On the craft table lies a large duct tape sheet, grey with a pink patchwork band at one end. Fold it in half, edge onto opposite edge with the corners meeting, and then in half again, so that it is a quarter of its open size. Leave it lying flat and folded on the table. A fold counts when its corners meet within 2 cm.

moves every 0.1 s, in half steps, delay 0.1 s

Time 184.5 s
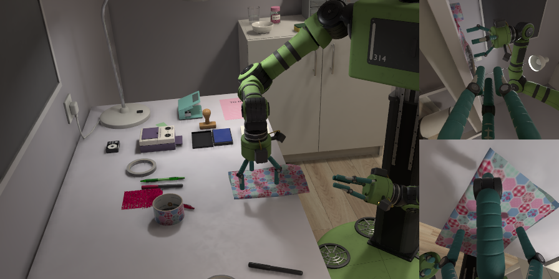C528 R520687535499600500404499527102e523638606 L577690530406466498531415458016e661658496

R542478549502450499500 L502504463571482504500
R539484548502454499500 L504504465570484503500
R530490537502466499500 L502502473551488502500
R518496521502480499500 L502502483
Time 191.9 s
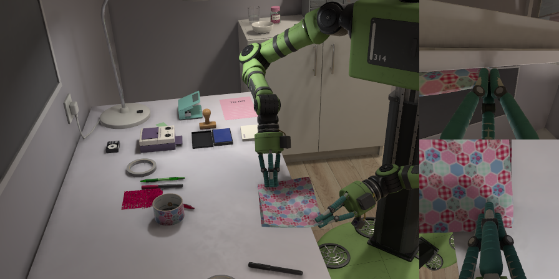C528 R529692535499584445413472460015e527633635 L557695493412526461547548426005e661649485

hold
L498484501479500498500
L498468504456500498500
L499454508438502497500
L500448513428502497500e479502506
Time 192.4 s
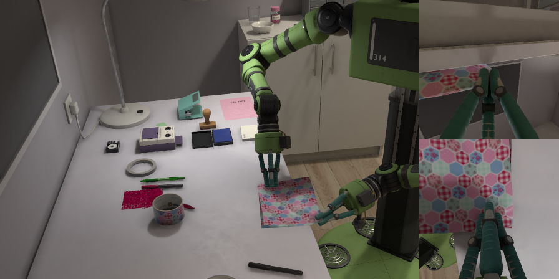C528 R529692535499584445413472459015e527633635 L556691493412520457547535419005e660649485

L499448518424504499500e476502505
L500450523423504500500e476502505
L498454527422506503500e478504507
L500456530421508504500e479502506
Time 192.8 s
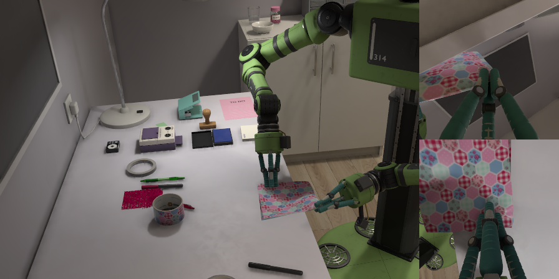C528 R529692535499584445413472459015e527633635 L557684496411502455545500411004e657649486

L498458534421512504500
L499460538421514504500
L498466541421516504500
L500470543421516504500
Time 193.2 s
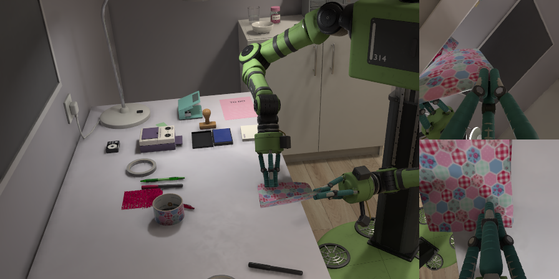C528 R529692535499584445413472459015e527633635 L557677502408482464540465415004e654649486

L499474546421518504500
L499476548420520503500e481478484
L500482550420522503500
L500486550418524501500
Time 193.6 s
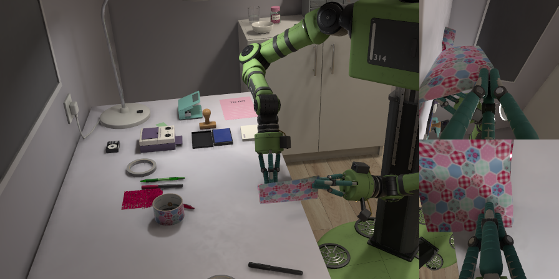C528 R529692535499584445413472459015e527633635 L557673509406469484534433434004e652647484

L500492550419524498500
L500496550419524498500
L500500550419524496500
L500504550419524496500e495466474
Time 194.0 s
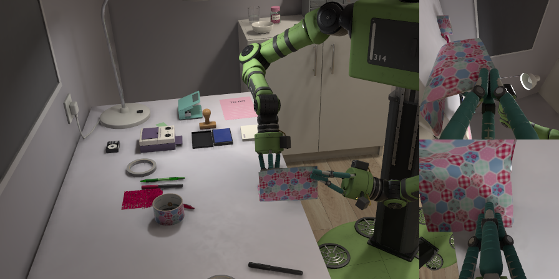C528 R529692535499584445413472459015e527633635 L557672517406467509527411464004e650642481

L499510548419522496500e501466474
L499514548421520494500
L498518547420518493500
L498522544420518493500
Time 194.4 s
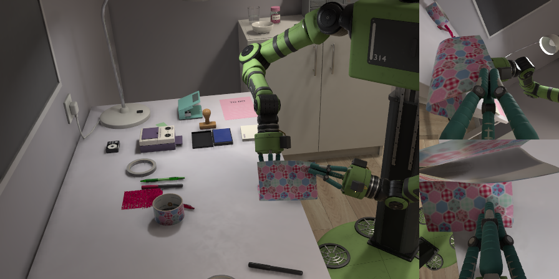C528 R529692535499584445413472459015e527633635 L557674524407479531523403501004e649637477

L498524541420516493500
L499528538421514492500
L500532537422512493500
R500504503 L498536534422510493500e500482490
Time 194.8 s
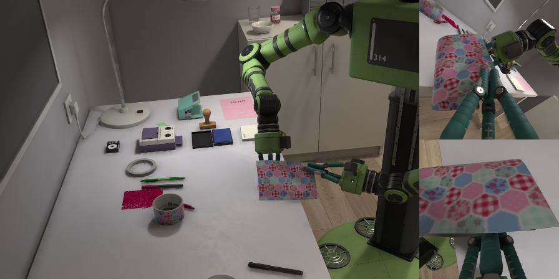C528 R529692535499584445413472459015e527633635 L557678531410498543521411539004e649632474

R499494508 L499538528422506496500e502494496
R496480518 L498540524422504496500
R484462539 L501542522423504498500
R472444556 L502544519427504500500
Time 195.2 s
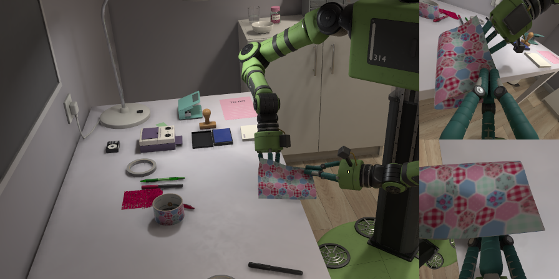C528 R529690538499584446413472459015e526630638 L556684534411517542521433571004e649632474

R464438549508492504500 L502540513446504501500
R462434526516484508500 L502536509
R464434505521478512500 L501526504
R465436494524476512500 L500516500494500499500
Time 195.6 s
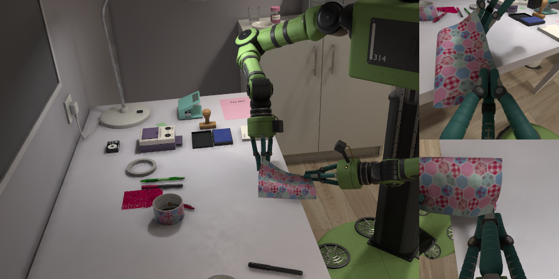C528 R523680543499587451416472453015e523621641 L557689536411526539523451584004e648633475

R475452494519482508500
hold
R494488499 L500500500
R497496500501498502500
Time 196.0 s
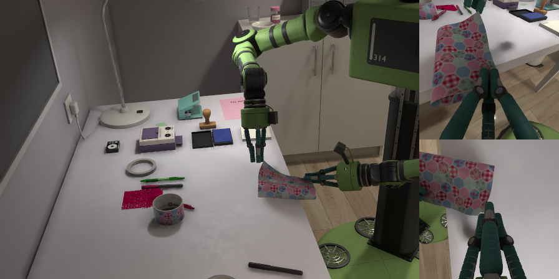C528 R520675543499591458421474445015e521620637 L557690536411526538522452585004e648634476

hold
hold
hold
hold
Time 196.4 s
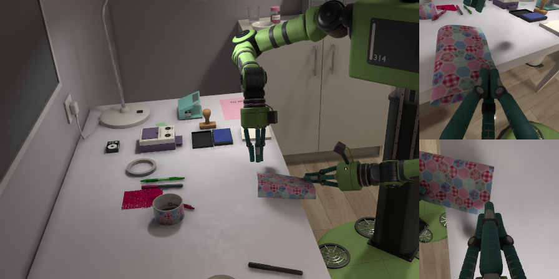C528 R520674543499591458422473444015e521620637 L556690536411526538522452585004e648634476

R520500487511480504540 L500500497
R538502474522458509540 L501500494
R556504461532438513537 L501500492
R559508456536430515500 L500500490
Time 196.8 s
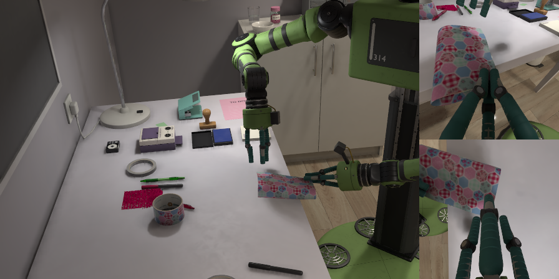C528 R524675540502594465432476431056e520624630 L557690536411526538522452585004e648633475

R559512456538428517500
R556518455538428517500 L499500496
R552524456538428517500
R546534455535430516500
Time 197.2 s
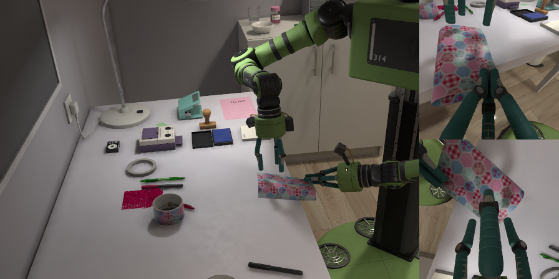C528 R533677533504599486465488407056e519630610 L557690535411526538522452585004e649633475

R536544455530442513500
R526554458520460510500
R517562460511478504500
R510564463
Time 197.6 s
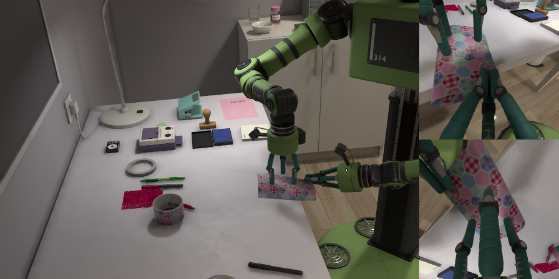C528 R538685526500600500491500400056e522633595 L556690535411526538522452585004e649633475

R506560471
R502550479
R502534489
R500520493498500501500
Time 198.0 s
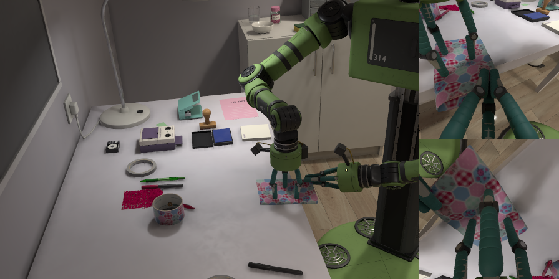C528 R538692523500600500493500400056e524636591 L556690534411526537522452585004e649633475

hold
hold
L503500508
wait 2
L503500508500502500512
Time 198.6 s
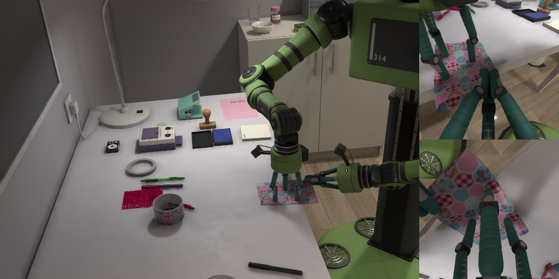C528 R539693522500600500493500400056e525636591 L556690534411526537521452585004e649633475

hold
R499506498
hold
L502500499
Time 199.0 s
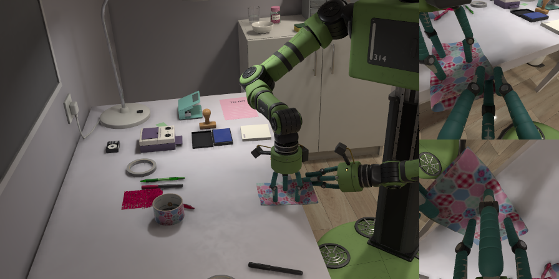C528 R538693522500600499493499400056e525636591 L557690535411526538522452585016e649633475

L509498496
L522492489
L546486478
L564480469e560470473
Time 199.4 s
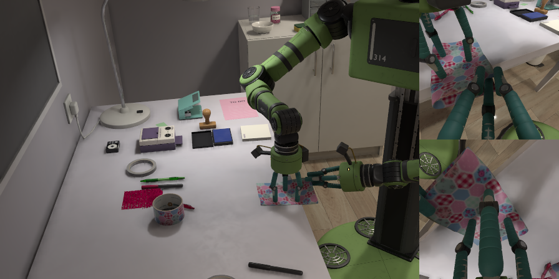C528 R538693522500600499493499400056e525636591 L559689533411526538522452585016e651632474

L565474466e561464472
R496506501 L553466468e555462474
R472506499 L539464468e557470480
R445506496 L532462469e562478486
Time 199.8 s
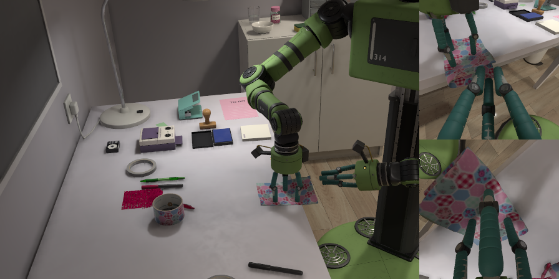C528 R538693522500600499493499400056e525636591 L569685529411526538522452585016e660627470

R419506496 L529462468
R409506496 L526464471
R404504495 L519474478
R406504495 L510484487
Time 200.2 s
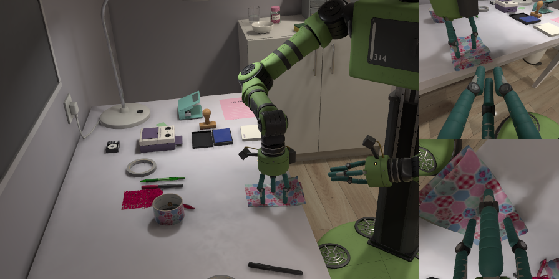C528 R526693521500600499493499400056e523633591 L573679524411526538522452585016e669623468

R429504498
hold
hold
R491504502
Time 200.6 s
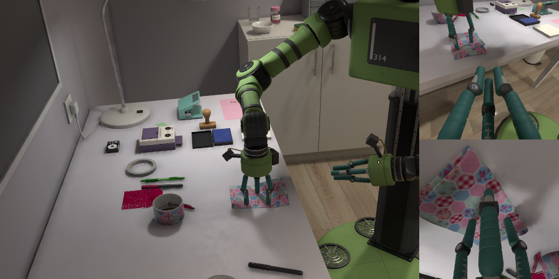C528 R518693520500600499493499400056e522632590 L573678523411526538522452585016e670623468

hold
hold
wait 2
R498488501
R498470501
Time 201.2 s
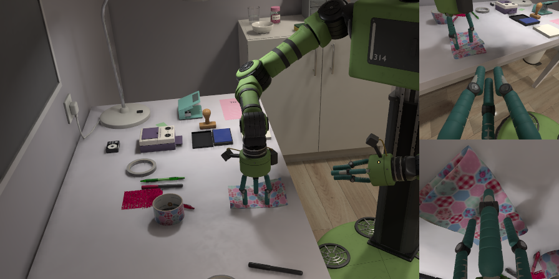C528 R517693520500600499493499400056e522631590 L573678523411526538522452585016e670623468

R498450501
R503438500
R521438494500496500500
R543450488500490500500
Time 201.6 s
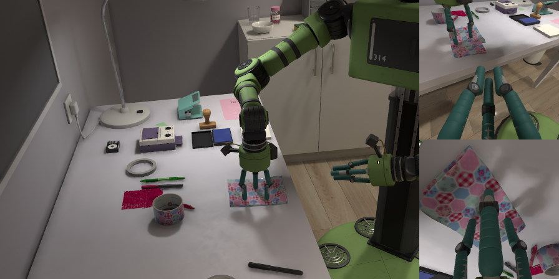C528 R517686520500600500493500400056e521629591 L573678523411526538522452585016e670623468

R561480482502486499500
R564508479502486499500
R549536486502490499500
R531552492500494500500
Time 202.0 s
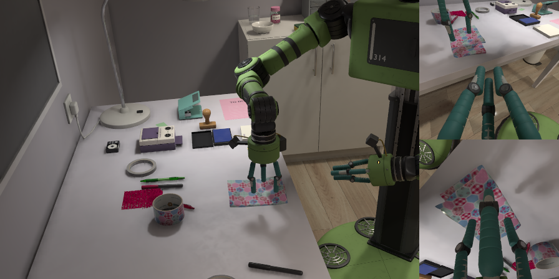C528 R526683518500600500499500400056e522630587 L573678523411526538522452585016e670623468

R512556496
R504554499
R500542500
R500530500
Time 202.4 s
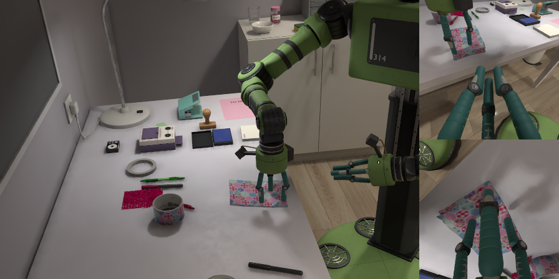C528 R528691517500600500501500400056e524633587 L573678523411526538522452585016e670623468

hold
hold
R501498504
R501480504
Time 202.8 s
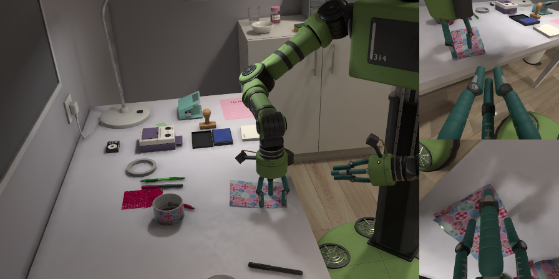C528 R528693517500600499501499400057e524633587 L573678523411526538522452585016e670623468

R501460504
R500446503501502502500
R504446512500520500500
R510456523500540500500 L500500500
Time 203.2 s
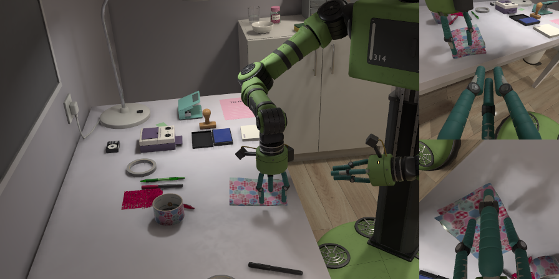C528 R528687517499600500500500400056e523631587 L573678523411526538522452585016e670623468

R514472532500558500500
R517488540500566500500
R517506540502568499500
R518520537500566500500
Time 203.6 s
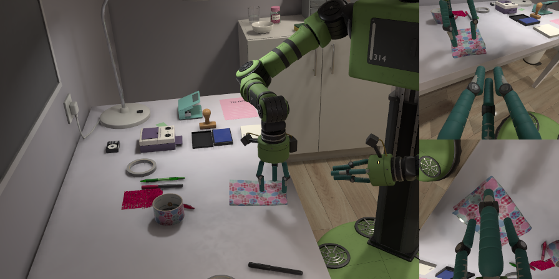C528 R530683522499600500472499404056e522632592 L573678523411526538522452585016e670623468

R512534526500548500500
R506546515
R502550506500512500500
R501548502
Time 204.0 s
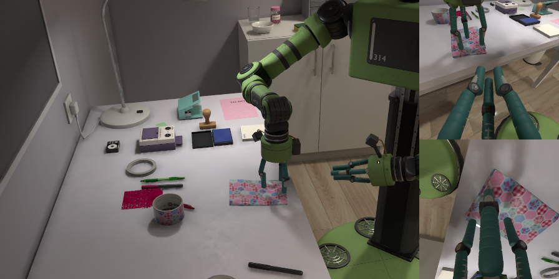C528 R532688526499600500450499414056e524636595 L573678523411526538522452585016e670623468

R500538500
R500528500
hold
hold
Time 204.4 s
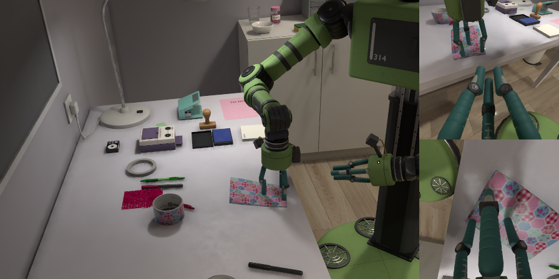C528 R532692526499600499448499414056e524637595 L573678523411526538522452585016e670623468

hold
hold
hold
hold
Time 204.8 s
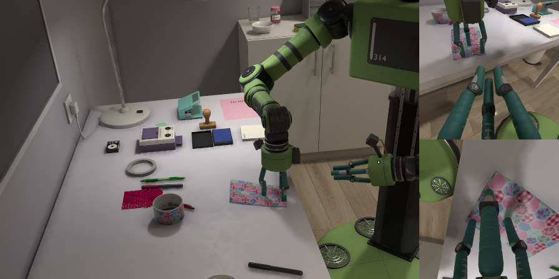C528 R532693526500600500448499414056e525637595 L573678523411526538522452585016e670623468

hold
R500494500 L500492500500500500540
R500476503 L503482500500500500540
R496440505 L504474499500500500540
R491408512500500500500 L507472500500500500540
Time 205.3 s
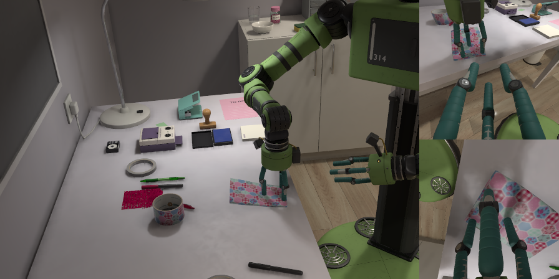C528 R532691526499600500448500414056e524636596 L574677523411526538522452585057e671622467

R482388526 L507470500500500500540
R471386542e460436533 L507470502500500500529
R458398561e455426554 L506470501
R448410574 L506470501
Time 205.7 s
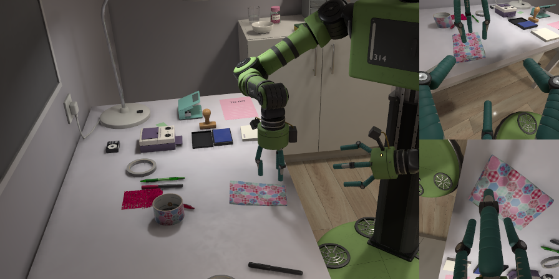C528 R529674531499600499448499414056e519628600 L575672523411526538522452585102e672619466

R440428587 L506472501
R437442590 L506472501
R453462570 L504480502
R471480542
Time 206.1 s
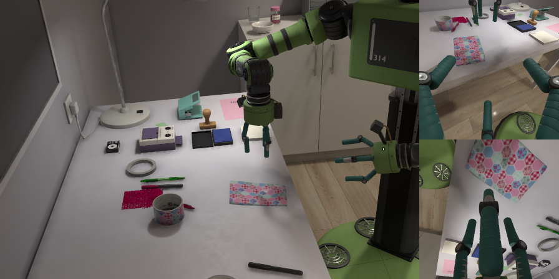C528 R520664544499600499448499414056e515620613 L576668523411526538522452585102e674616466

hold
hold
R498500501
hold
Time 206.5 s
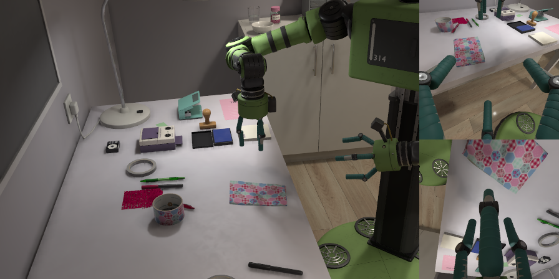C528 R519663546500600500448499414056e515619615 L576667523411526538522452585102e674616466

R498502497500498500500
R489516468500488500500
R479532436500474500500
R472546409500464500500
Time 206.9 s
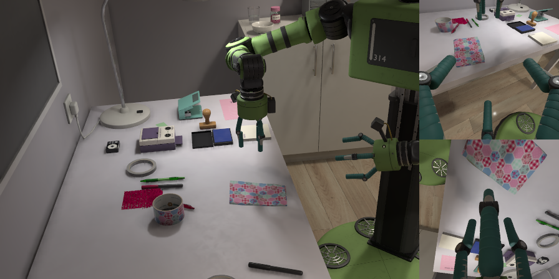C528 R517665543500600500453499412056e515620612 L576667524411526538522452585102e674616466

R468554397500458500500
R465562396500456500500
R467570402501456502500
R471582414500454503500
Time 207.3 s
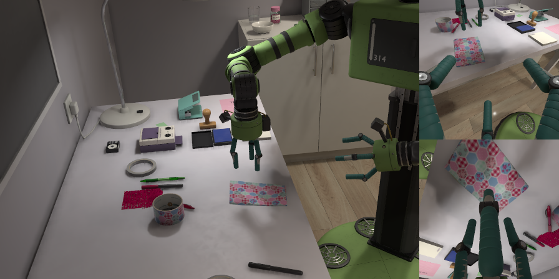C528 R512673528501600500473500404056e517623597 L576667524411526538522452585102e674616466

R477592430500456503500
R484590452498468501500
R491580474
R497564490498492501500
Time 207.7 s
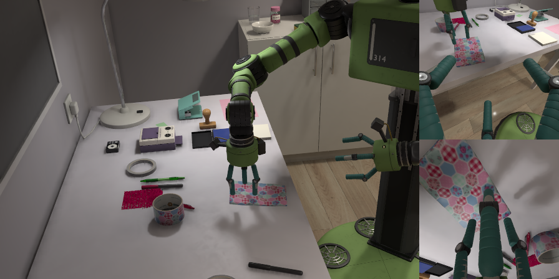C528 R509687519500600501491501400056e520627587 L576667523411526538522452585102e674616466

R499550498
R499536498
R500526500
hold
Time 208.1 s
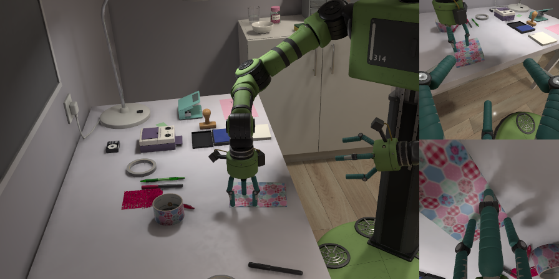C528 R509693518500600500493500400056e522629587 L576667524411526538522452585102e674616466

hold
hold
R500498503
R501478504 L499500498
R499444508
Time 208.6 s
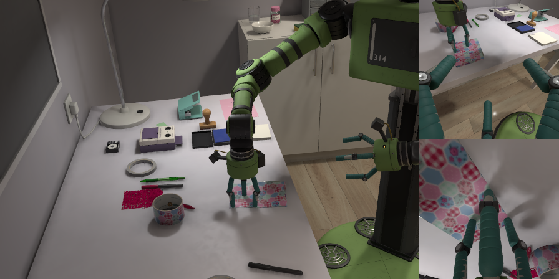C528 R509692518500600499493499400056e522629587 L576667524411526538522452585102e674616466

R499410516
R497388532
R497384552
R494396575e467454572
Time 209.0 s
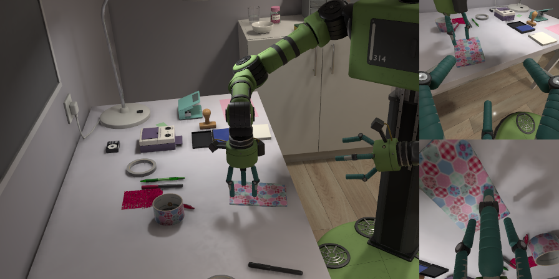C528 R509680521499600500493500400056e518624592 L576667523411526538522452585102e674616466

R491410592
R490428607
R491444612
R493462588
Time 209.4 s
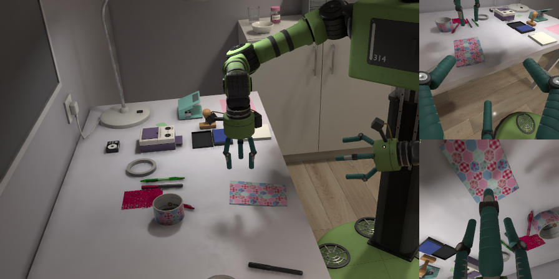C528 R508666534499600500493499400056e514618606 L576667523411526538522452585102e674616466

R498480554
R500492523
hold
hold
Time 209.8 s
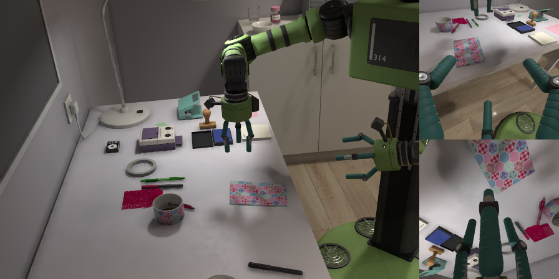C528 R507663543499600500493500400056e514616612 L576667524411526538522452585102e674616466

hold
R511516472
R524532442
R536550415
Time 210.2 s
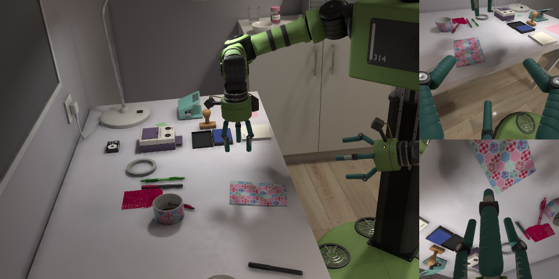C528 R508664542500600500493500400056e514617609 L576667524411526538522452585102e674616466

R540558407500502500500
R540564407
R538572414
R535582426498502501500
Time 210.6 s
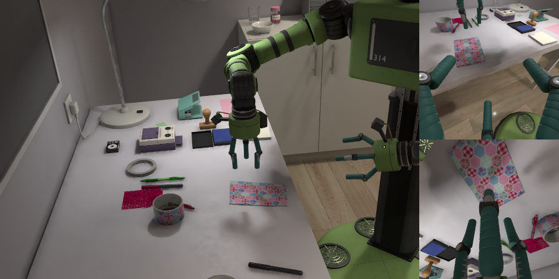C528 R513672528500600500492500400056e517623596 L576667523411526538522452585102e674616466

R527592440
R518590461
R509580478
R504562492
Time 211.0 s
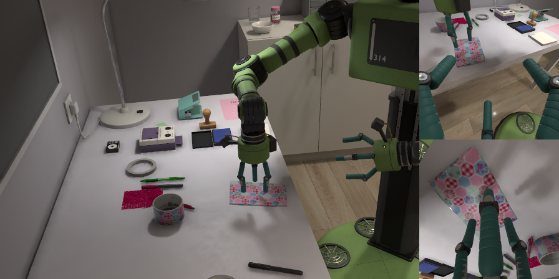C528 R517686519500600500491500400056e521629588 L576667523411526538522452585102e674616466

R502550499
R500534500
R500524500
hold
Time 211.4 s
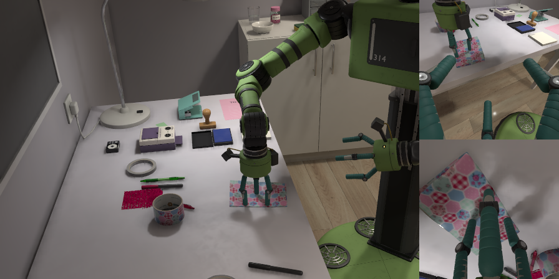C528 R517693518499600499491499400056e522631588 L576667524411526538522452585102e674616466

hold
hold
hold
R500498503
R500480503
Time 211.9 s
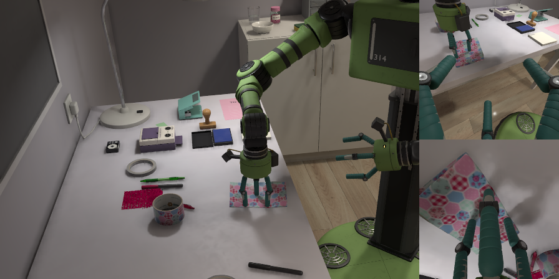C528 R517693518499600499491499400057e522631588 L576667524411526538522452585102e674616466

R499444508
R494408515
R488386534
R481384552
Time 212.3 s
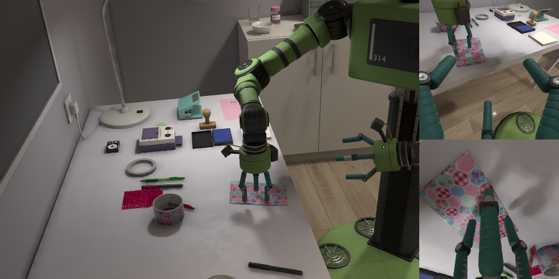C528 R517685519499600499491499400056e520627590 L576667523411526538522452585102e674616466

R471398574
R464412589
R459430606
R459444608
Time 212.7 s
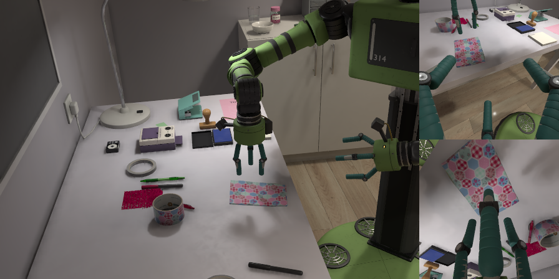C528 R513669530499600499491499400056e515621602 L576667523411526538522452585102e674616466

R468464584
hold
R493492520
hold
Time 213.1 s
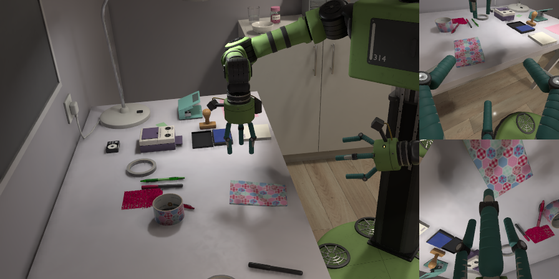C528 R508663542499600499491499400056e514618612 L576667524411526538522452585102e674616466

hold
hold
hold
hold
